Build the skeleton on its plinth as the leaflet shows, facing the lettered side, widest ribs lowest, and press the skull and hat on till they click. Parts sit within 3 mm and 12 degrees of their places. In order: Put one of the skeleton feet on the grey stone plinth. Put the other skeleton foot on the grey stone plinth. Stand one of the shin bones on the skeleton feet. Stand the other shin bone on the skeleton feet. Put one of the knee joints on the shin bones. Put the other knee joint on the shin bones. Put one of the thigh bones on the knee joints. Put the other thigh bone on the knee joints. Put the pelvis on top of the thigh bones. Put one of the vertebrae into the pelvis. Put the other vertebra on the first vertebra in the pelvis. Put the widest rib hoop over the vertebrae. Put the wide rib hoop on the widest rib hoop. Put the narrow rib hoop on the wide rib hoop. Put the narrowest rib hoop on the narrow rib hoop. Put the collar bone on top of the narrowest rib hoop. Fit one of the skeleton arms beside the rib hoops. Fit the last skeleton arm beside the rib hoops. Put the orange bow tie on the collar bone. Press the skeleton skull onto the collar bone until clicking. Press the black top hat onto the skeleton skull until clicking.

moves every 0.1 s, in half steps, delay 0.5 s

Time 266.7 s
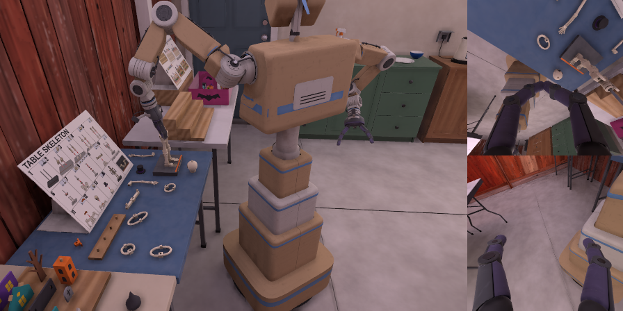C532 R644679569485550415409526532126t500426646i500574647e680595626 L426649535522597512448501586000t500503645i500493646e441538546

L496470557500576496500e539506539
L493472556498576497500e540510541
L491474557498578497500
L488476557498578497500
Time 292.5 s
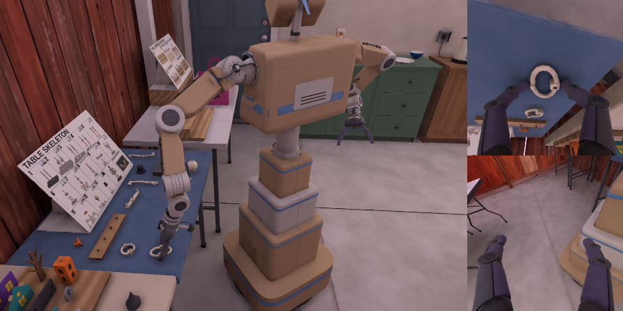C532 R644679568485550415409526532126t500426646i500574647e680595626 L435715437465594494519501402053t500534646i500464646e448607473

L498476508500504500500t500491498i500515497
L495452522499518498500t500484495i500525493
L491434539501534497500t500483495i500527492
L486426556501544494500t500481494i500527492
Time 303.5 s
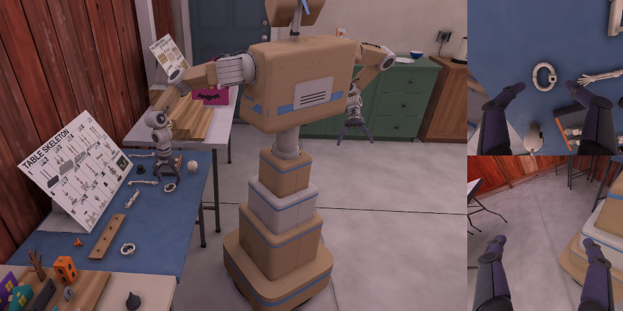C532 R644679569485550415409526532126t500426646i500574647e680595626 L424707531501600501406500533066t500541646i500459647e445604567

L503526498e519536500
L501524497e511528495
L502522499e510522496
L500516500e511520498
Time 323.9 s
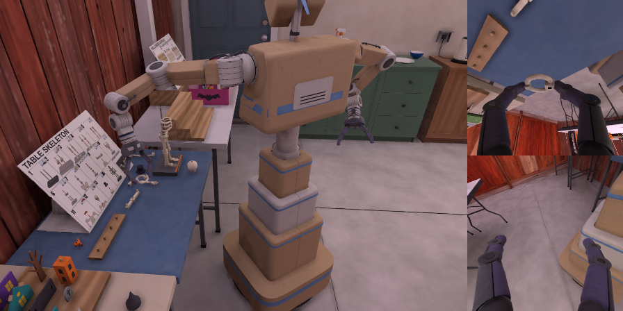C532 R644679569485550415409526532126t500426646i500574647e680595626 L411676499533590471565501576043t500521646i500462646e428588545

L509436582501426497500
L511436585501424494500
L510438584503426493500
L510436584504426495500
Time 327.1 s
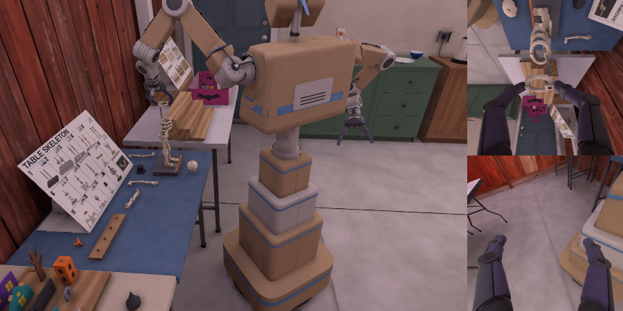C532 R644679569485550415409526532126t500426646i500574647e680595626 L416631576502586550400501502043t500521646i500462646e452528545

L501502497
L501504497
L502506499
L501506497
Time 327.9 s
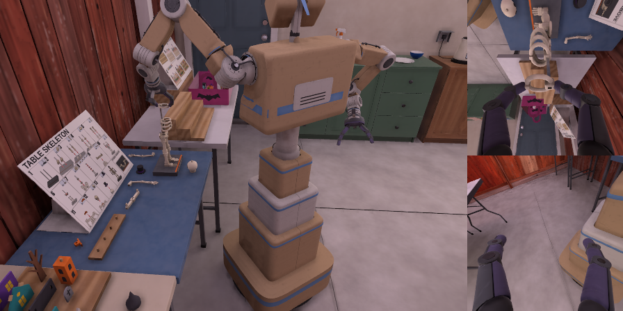C532 R644679569485550415409526532126t500426646i500574647e680595626 L416633576501586551400501502043t500521646i500462646e450530545

hold
hold
L499514498497498499500
L500530500
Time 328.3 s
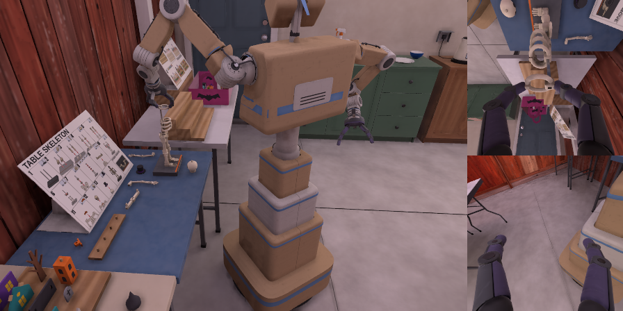C532 R644679569485550415409526532126t500426646i500574647e680595626 L416635576501586551400500502043t500521646i500462646e449530546

L500540500497498499500
L501542497
L501534497
L501522497
L501514497
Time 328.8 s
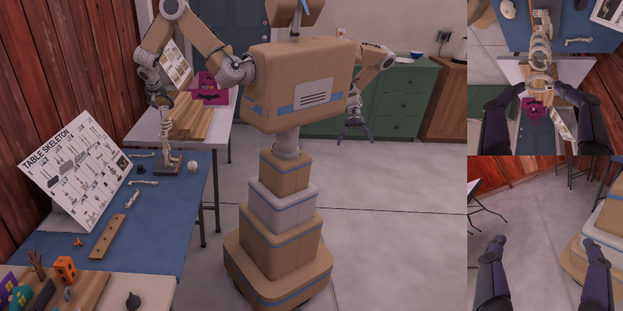C532 R644679569485550415409526532126t500426646i500574647e680595626 L416637577501587550400501501043t500521646i500462646e448531547

L501508497
hold
L501500497
hold
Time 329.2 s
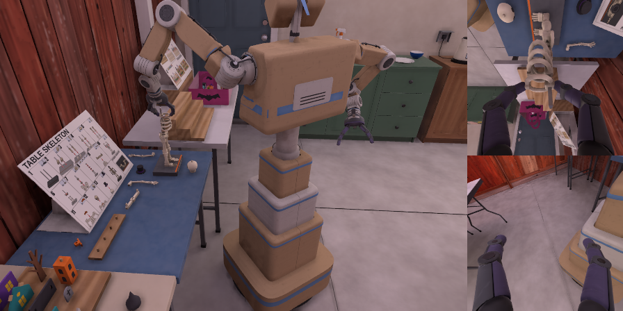C532 R644679569485550415409526532126t500426646i500574647e680595626 L416646577501587549400501501043t500521646i500462646e444537549

hold
hold
hold
Lt500488496i500522496
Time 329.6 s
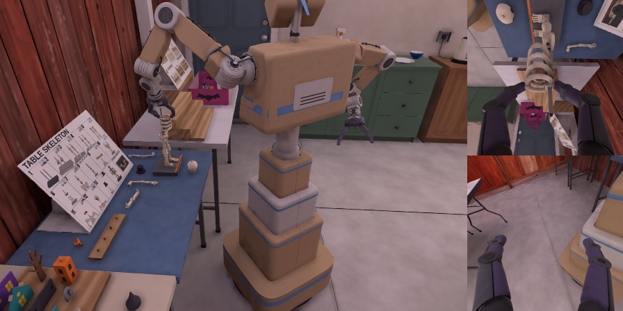C532 R644679569485550415409526532126t500426646i500574647e680595626 L416647577501587549400501501043t500521646i500462646e443539550

Lt500496499i500508499
Lt500501500i500499500
Lt500503500i500497500
Lt500505500i500495500
Lt500516500i500494500
Lt500514500i500496500
Lt500509500i500501500
L501496497i500506500
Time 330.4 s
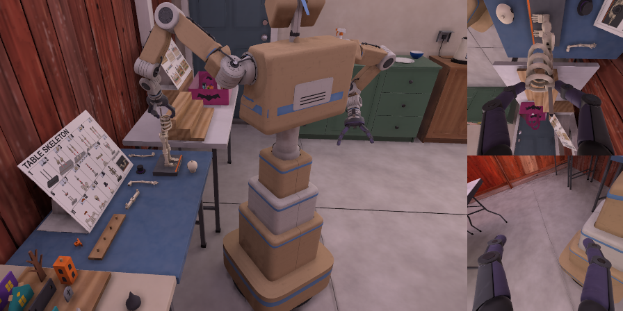C532 R644679569485550415409526532126t500426646i500574647e680595626 L416648577501587549400501501046t500523646i500460646e443539550

L501490490i500507500
L500482481500504500500
L498480471500518500500
L494482461500534500500
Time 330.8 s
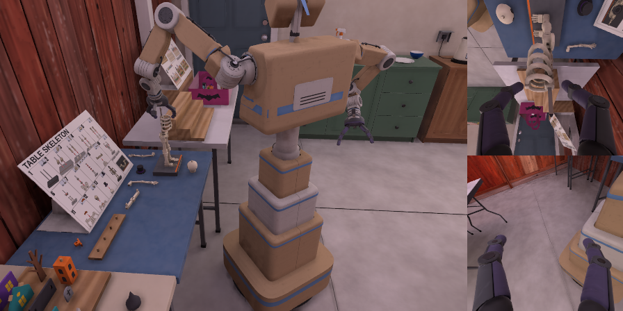C532 R644679569485550415409526532126t500426646i500574647e680595626 L416648577501587549400501501066t500538646i500455646e443539550

L488494444496554500500
L483508428494568501500
L480520423492576503500
L479530426493578504500
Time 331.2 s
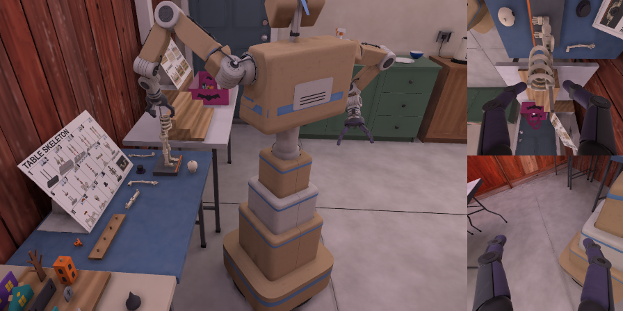C532 R644679569485550415409526532126t500426646i500574647e680595626 L416645573504587549400501506060t500538646i500462646e443538547

L478538431494578506500
L476542439494576509500
L475544445494576509500
L472548447496578509500
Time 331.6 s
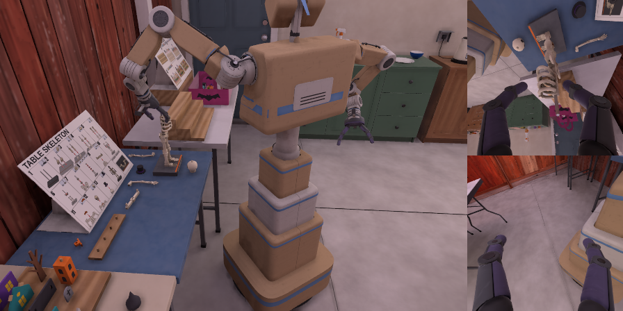C532 R644679569485550415409526532126t500426646i500574647e680595626 L413646559524589538414501552059t500538646i500462646e436545542

L469550451498578508500
L470550455501578509500
L470552455501580509500
L470552455501578506500
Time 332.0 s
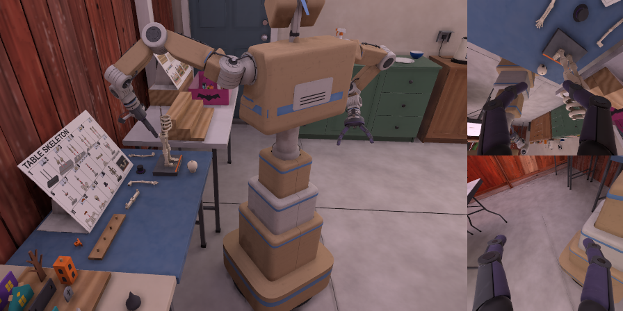C532 R644679569485550415409526532126t500426646i500574647e680595626 L409655547535592518452501588059t500538646i500462646e431555541

L469556454501578506500
L470556453503578505500
L473556453502578503500
L472560451502580503500
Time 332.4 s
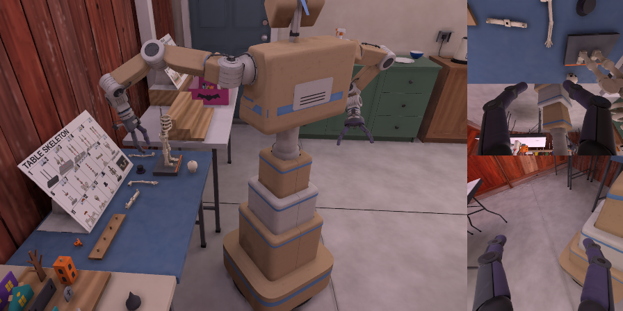C532 R644679569485550415409526532126t500426646i500574647e680595626 L403666536534594496510500600059t500538646i500462646e427571543

L473560453502578503500
L475562452502578503500e514558503
L481564458504574502500
L487564464504570502500
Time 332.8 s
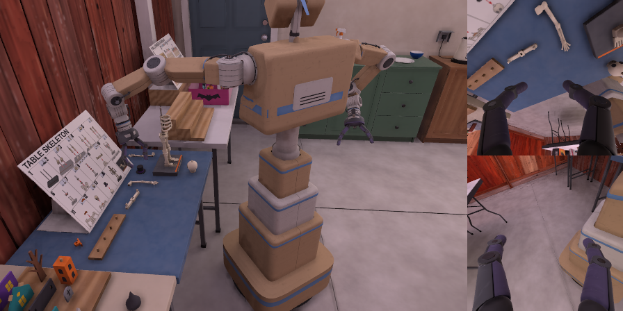C532 R644679569485550415409526532126t500426646i500574647e680595626 L396679525524595480565500576059t500538646i500462646e427585544

L492550476504554502500
L498538489504540502500
L500528496503528501500
L501520497503518501500
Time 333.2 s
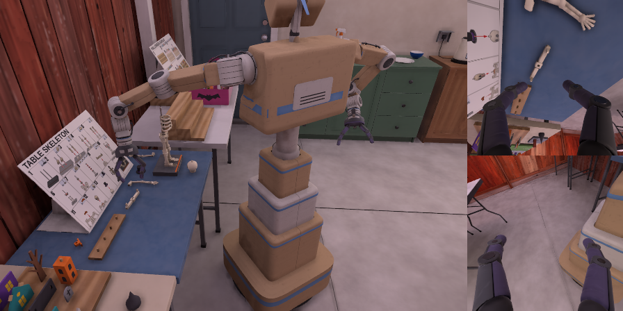C532 R644679569485550415409526532126t500426646i500574647e680595626 L390695513506596471598500520059t500538646i500462646e431602544

L501510497501508502500
L502506499
L500502500
hold
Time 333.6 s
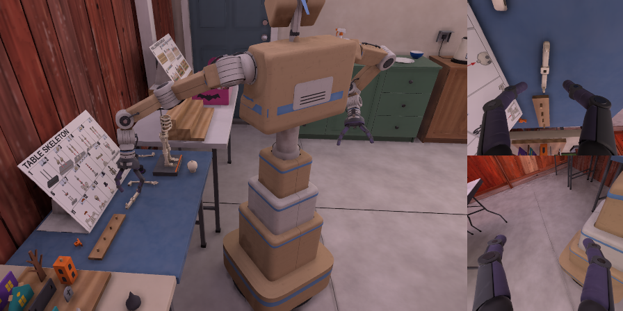C532 R644679569485550415409526532126t500426646i500574647e680595626 L389704510497596473599500489059t500538646i500462646e434610544

hold
hold
hold
hold
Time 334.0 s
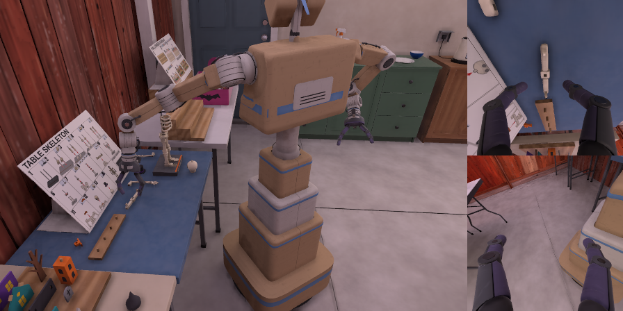C532 R644679569485550415409526532126t500426646i500574647e680595626 L389707510495596473598500483059t500538646i500462646e435613543

L503496501
hold
L502498499
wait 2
L502510496t500488500i500512500
L502520496502502499500
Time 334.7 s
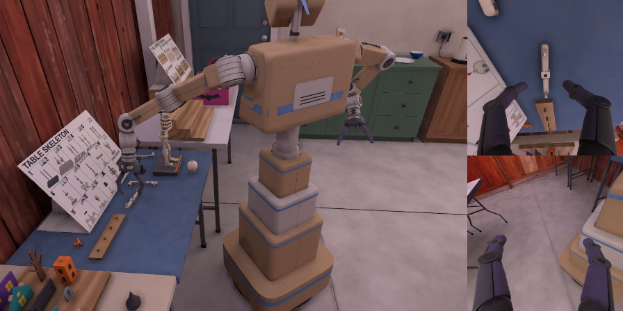C532 R644679569485550415409526532126t500426646i500574647e680595626 L389707510495596474599501483059t500538646i500462646e435613543

L502524496t500489500i500511500
L502524499t500495499i500507499
L501520497t500498500i500503500
L501514497t500494498i500507498
L500510500t500500501i500499500
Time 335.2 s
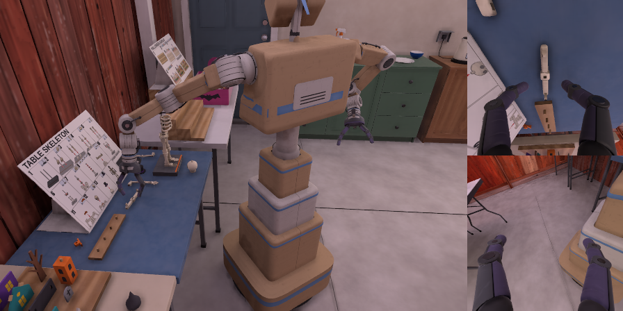C532 R644679569485550415409526532126t500426646i500574647e680595626 L389709510495596474599500483049t500532646i500467646e435613542

L502506499i500499501
L502502499t500503501
hold
Lt500504501
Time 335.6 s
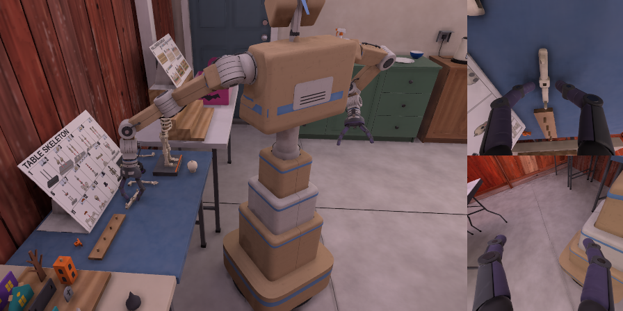C532 R644679569485550415409526532126t500426646i500574647e680595626 L389714509495596474598500482032t500525646i500476646e435616537

hold
Lt500497501i500504501
L502502499t500496500
L502504499t500495500i500504500
Lt500494500i500506500
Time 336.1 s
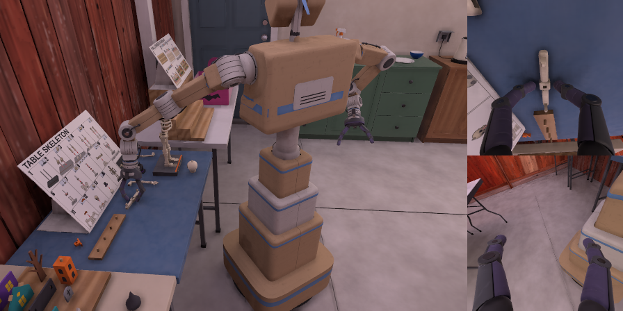C532 R644679569485550415409526532126t500426646i500574647e680595626 L389715509495596474598500482030t500523646i500477646e435616534

Lt500495500
Lt500495500i500505500
Lt500494500i500505500
Lt500495500i500505500
Lt500499499i500501499
Lt500493497i500511496
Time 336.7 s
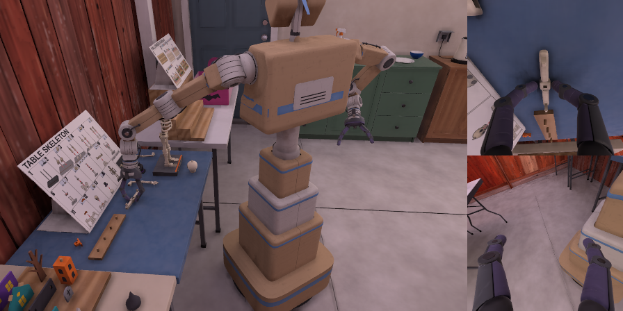C532 R644679569485550415409526532126t500426646i500574647e680595626 L389715509495596474598500482021t500519646i500481647e435616534

Lt500486494i500520491
Lt500482492i500524488
L500498500i500523489
L498488501
L499472506t500485494i500519492
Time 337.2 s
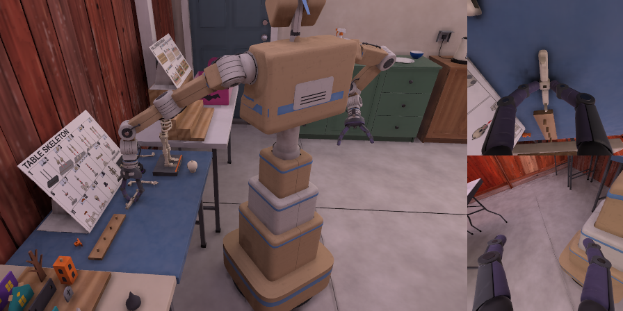C532 R644679569485550415409526532126t500426646i500574647e680595626 L389715509495596474598500482015t500516646i500484647e435616534

L502454515500498500500t500491497i500512496
L500432531498496501500t500493498i500509497
L500416545t500491496i500513495e504450575
L502408553496496500500t500489495i500516493e509442575
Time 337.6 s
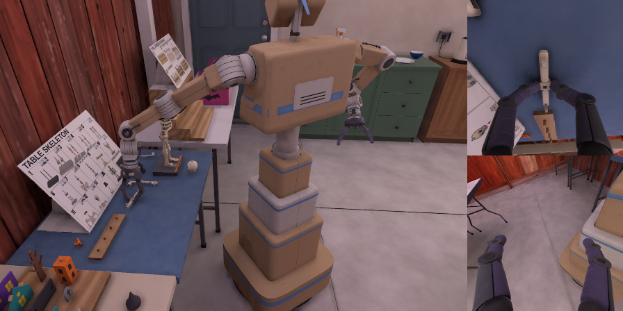C532 R644679569485550415409526532126t500426646i500574647e680595626 L389715510495597474598500482012t500514645i500486646e435617534

L506406551494494499500t500487494i500518492
L507404550496494500500t500486494i500520491
L508404547496496500500t500484493i500523489
L510402550494496499500i500524488e516430549
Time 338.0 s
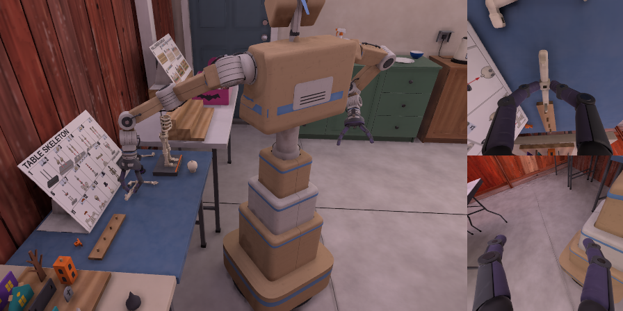C532 R644679569485550415409526532126t500426646i500574647e680595626 L388701516495596474599501484013t500515646i500485646e436609549

L514404548496494498500e514420541
L518404548e519414538
L521404546499496498500e524418535
L524404549499494498500e528416525
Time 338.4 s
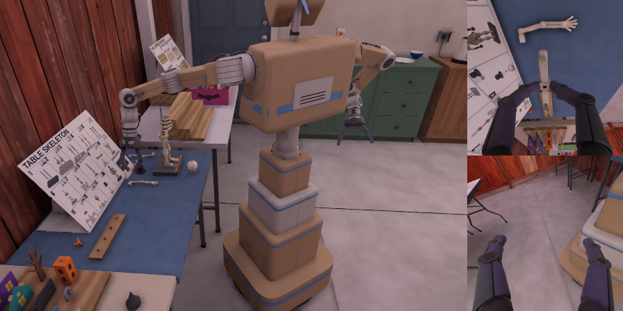C532 R644679569485550415409526532126t500426646i500574647e680595626 L389684526495596471599501487012t500514645i500485646e438600560

L525406551501494497500e528408515
L528410553503494498500e530414510
L534416554503496498500e534428509
L537422559503496498500e543428508
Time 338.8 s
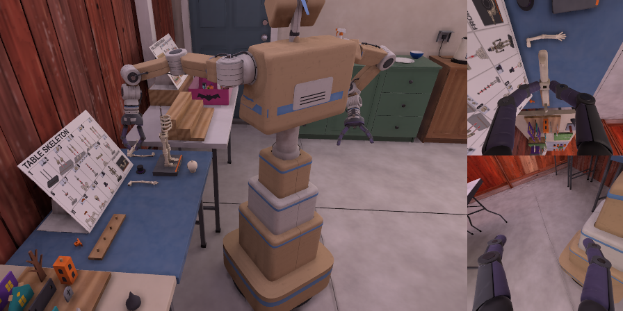C532 R644679569485550415409526532126t500426646i500574647e680595626 L393660538496595470600501490012t500514645i500485646e444579572

L543430565503496498500e546434506
L550438568502496499500e547448508
L556446571502496499500e551448506
L557460568e548458505
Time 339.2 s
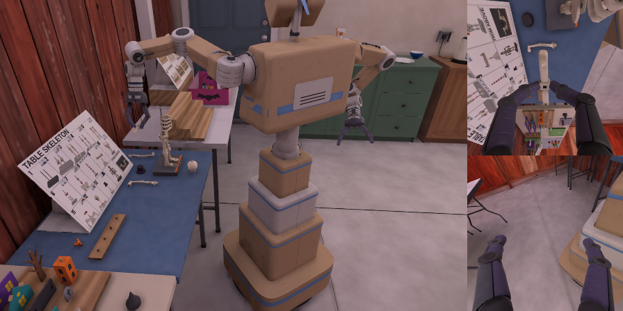C532 R644679569485550415409526532126t500426646i500574647e680595626 L398643549497596472600501494012t500514645i500485646e450565575

L554476563t500486494i500520491
L540498548t500491497i500513495
L524516527t500493497i500510496
L512522511
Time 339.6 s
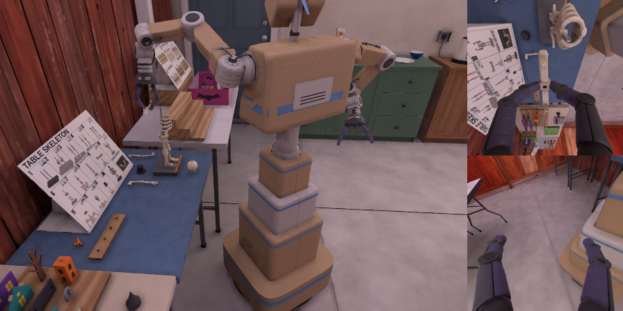C532 R644679569485550415409526532126t500426646i500574647e680595626 L409627566498596473600501497012t500514645i500485646e464548578

L503520501502498499500
L501514497
L501510497
hold
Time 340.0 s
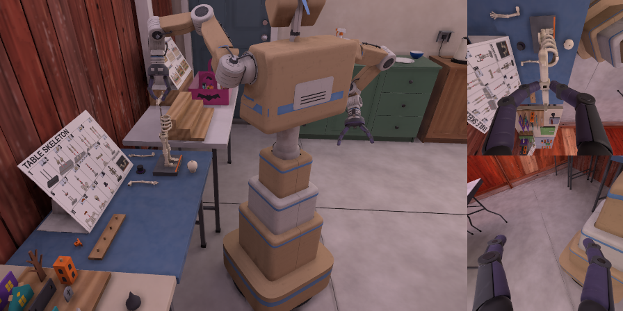C532 R644679569485550415409526532126t500426646i500574647e680595626 L418625577499596473600501497013t500515646i500485646e470545580

hold
hold
hold
hold
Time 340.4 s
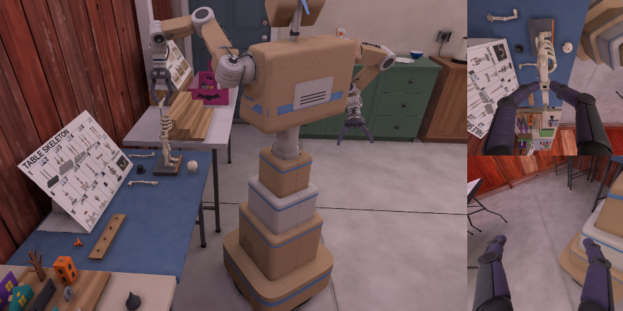C532 R644679569485550415409526532126t500426646i500574647e680595626 L419630578499597474600500498013t500515646i500485646e471548582

L497500495
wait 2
L500498496
hold
L498498497
L491500496500502500500
L483502496
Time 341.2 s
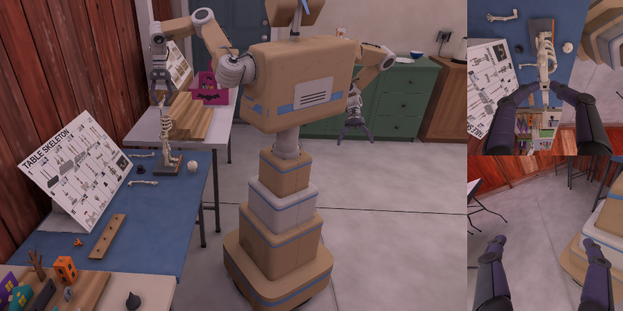C532 R644679569485550415409526532126t500426646i500574647e680595626 L419630578499597474600500498013t500515646i500485646e471548582

L485504495
L492506495
L498506497
L501504497
L501504497
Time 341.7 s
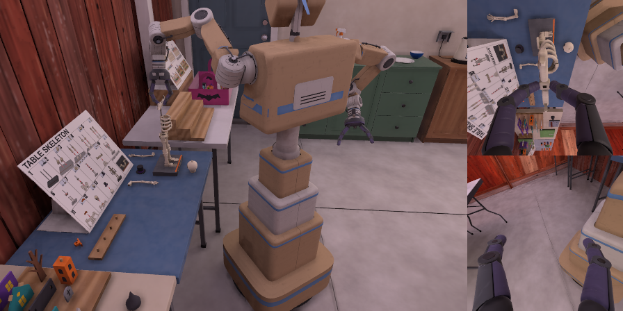C532 R644679569485550415409526532126t500426646i500574647e680595626 L417631577499596474600500497013t500515646i500485646e470549582

L500504496
L500504496
L499506498
L499506498
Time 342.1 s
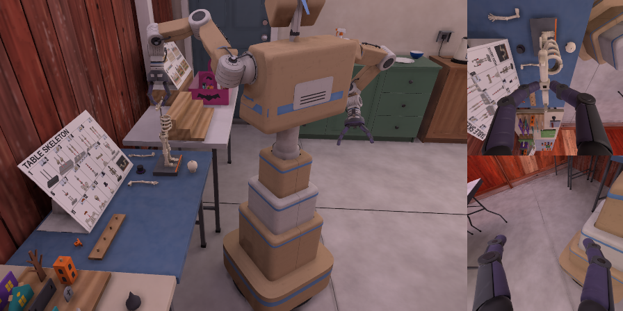C532 R644679569485550415409526532126t500426646i500574647e680595626 L416632577499596474600500497013t500515646i500485646e468550581

L500504496
L500502496
hold
hold
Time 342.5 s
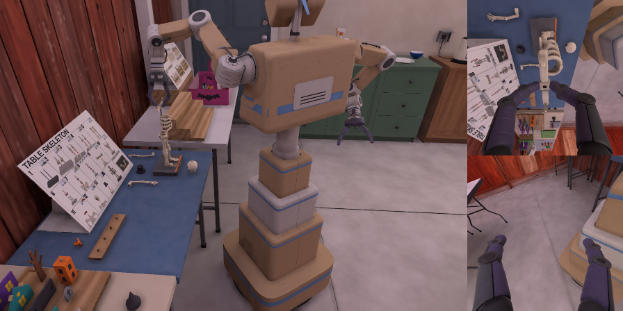C532 R644679569485550415409526532126t500426646i500574647e680595626 L416633577499596474600500497013t500514646i500485646e468550582

hold
L501510497
L501522497498500501500
L500528500496500500500
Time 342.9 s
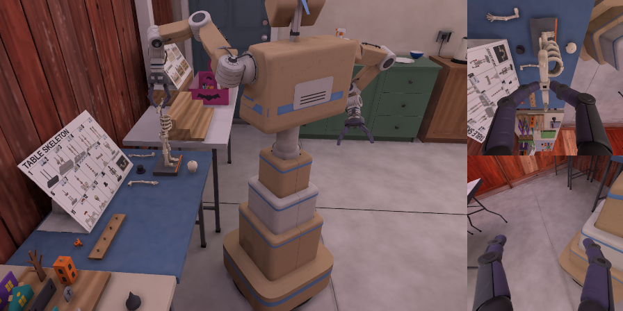C532 R644679569485550415409526532126t500426646i500574647e680595626 L416635577499596474600500497013t500515646i500485646e468551582

L500528500
L500522496
L500514496
L501510497
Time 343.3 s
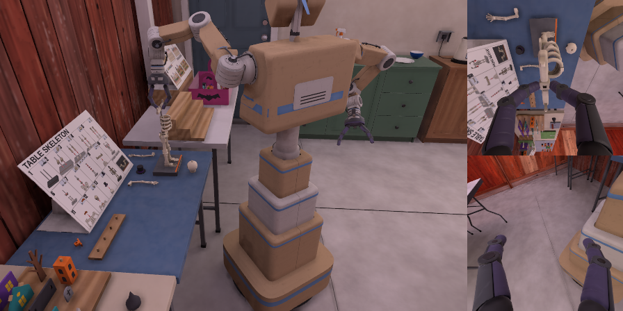C532 R644679569485550415409526532126t500426646i500574647e680595626 L416636577499596473600500497013t500514646i500485646e468552582

L501508497
hold
hold
hold
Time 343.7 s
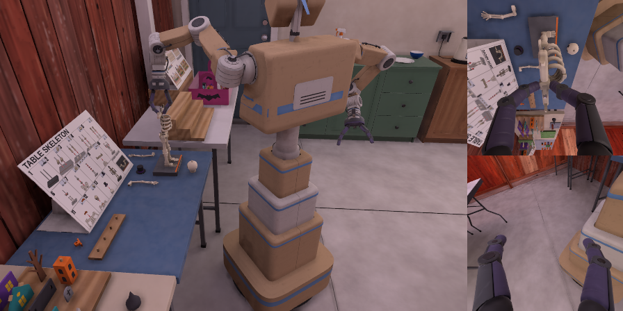C532 R644679569485550415409526532126t500426646i500574647e680595626 L416642577499596472600500497013t500514646i500485646e467557584

hold
hold
Lt500496499i500506498
Lt500499500i500501500
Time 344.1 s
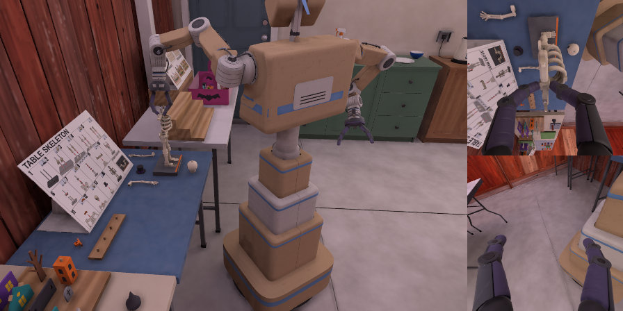C532 R644679569485550415409526532126t500426646i500574647e680595626 L416643577499596472600500497013t500515646i500485646e467557584

Lt500502500i500498500
Lt500504500i500496500
Lt500505500i500496500
Lt500504500
Lt500503500i500498500
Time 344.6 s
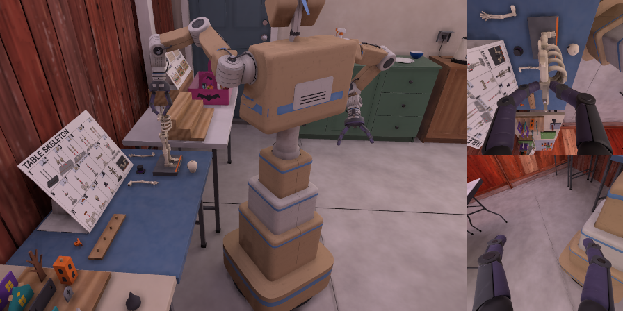C532 R644679569485550415409526532126t500426646i500574647e680595626 L416643577499596472600500497014t500515646i500484646e467557584

hold
L498490497i500499500
L499476494
L499462487503492501500
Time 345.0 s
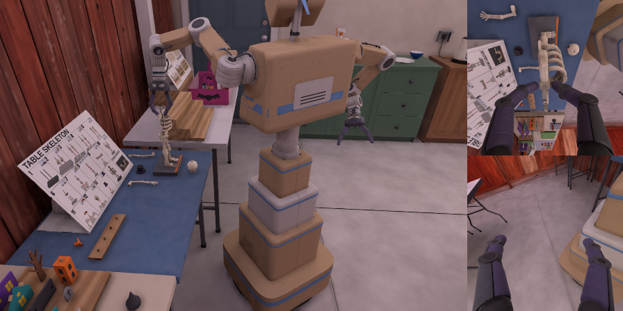C532 R644679569485550415409526532126t500426646i500574647e680595626 L416643577499596472600500497022t500520646i500481646e467557584

L497452473506478501500
L495450451508460502500e483450468
L498458426510446501500
L502480409510440501500
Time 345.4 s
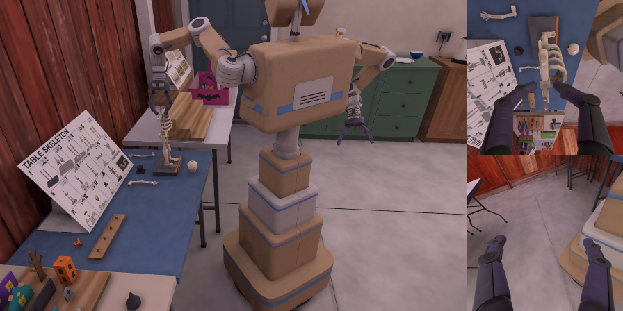C532 R644679569485550415409526532126t500426646i500574647e680595626 L416642577499596472600500497026t500522646i500479646e467557584

L506506400508434502500
L511528401504436502500
L516542405504438502500
L520552407505438504500e457510473
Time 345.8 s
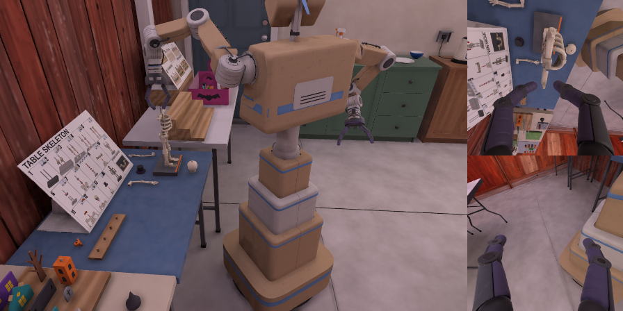C532 R644679569485550415409526532126t500426646i500574647e680595626 L415632570503597477598501519026t500522646i500479646e466549580

L521556409504440507500e453514470
L524558410503440508500e449522468
L525558416501444506500e446528463
L528562416501444506500
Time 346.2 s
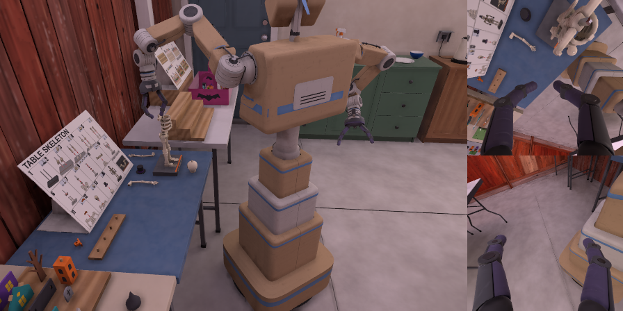C532 R644679569485550415409526532126t500426646i500574647e680595626 L418635549511598486577501563026t500522646i500479646e460544573

L529562418501444509500
L532562419501446509500
L533564421500448507500
L531564429498452508500
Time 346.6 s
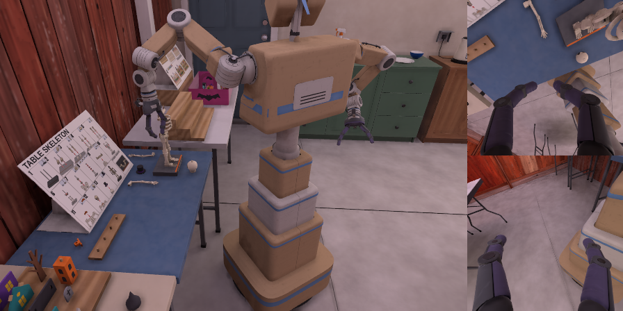C532 R644679569485550415409526532126t500426646i500574647e680595626 L422648531511599495541500591026t500522646i500479646e449548566

L526558436497458507500
L524548447499464506500
L518538461499470506500
L514528473499478503500
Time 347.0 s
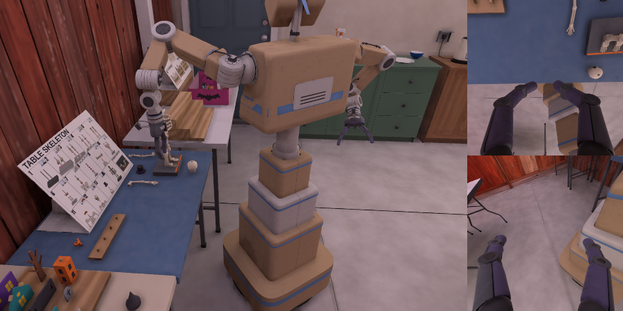C532 R644679569485550415409526532126t500426646i500574647e680595626 L429663513506600500500500600026t500522646i500479646e436557554

L508522483498486501500
L503514493498494501500
L502508496
L502504496
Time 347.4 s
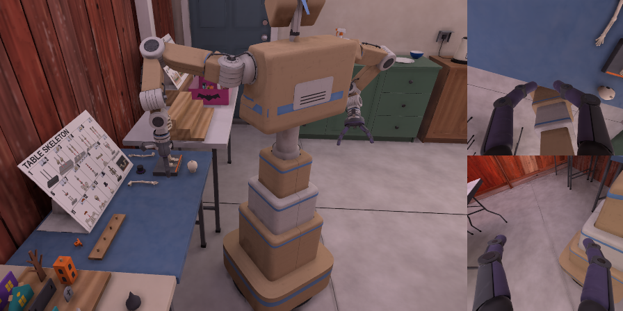C532 R644679569485550415409526532126t500426646i500574647e680595626 L434675501502600500469501595026t500522646i500479646e427568540

hold
hold
L500498500
hold
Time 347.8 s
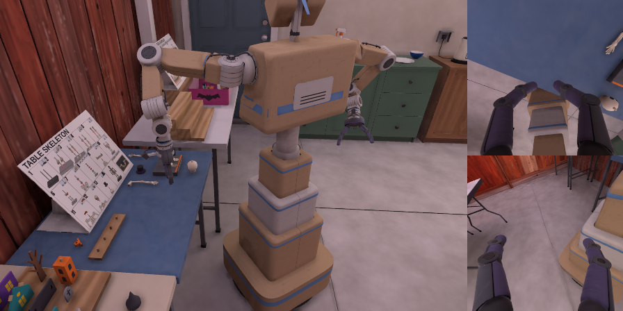C532 R644679569485550415409526532126t500426646i500574647e680595626 L435680498501600499461501592026t500522646i500479646e425572535

B500503497
B498510487
B495520473
B494530459
B492539446
